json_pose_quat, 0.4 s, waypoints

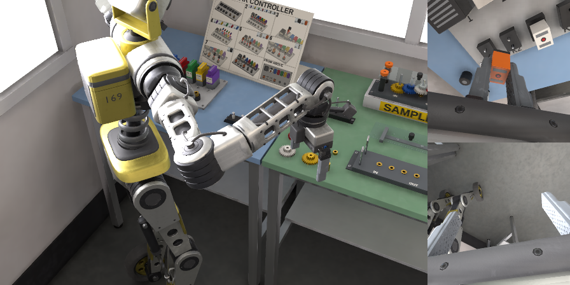R 290 -475 352, 0 0 -100, 0 -100 0, 110. L 136 485 104, -21 1 -98, -5 -100 0, 21. Base. Camera -230 -1254 1232, 26 70 -67, 92 -38 -4
{"right": {"position": [0.290, -0.475, 0.352], "rotation": [0.000, 1.000, 0.000, 0.000], "gripper": 0.110}, "left": {"position": [0.136, 0.485, 0.104], "rotation": [0.004, -0.994, 0.025, 0.104], "gripper": 0.021}, "base": [0.000, 0.000, 0.000]}

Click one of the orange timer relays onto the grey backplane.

{"left": {"position": [0.185, 0.409, 0.098], "rotation": [-0.026, -0.958, -0.266, 0.101], "gripper": 0.000}}
